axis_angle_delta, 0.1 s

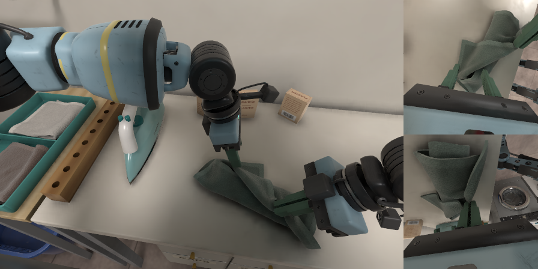R 369 -122 897, 0 57 -82, -100 0 -1, 3. L 476 -27 920, 0 -31 -95, -100 0 0, 50. Base. Head 9 49. Camera 202 11 1279, 65 10 -75, 15 -99 0

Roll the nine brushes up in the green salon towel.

right position: 0.9 -0.2 1.9; gripper: 0.3
left position: -0.7 0.7 0.7; rotation: -1.00 -0.07 0.00 2.8; gripper: 5.6
base: 0.0 0.0 0.0
head: 0.2 0.0
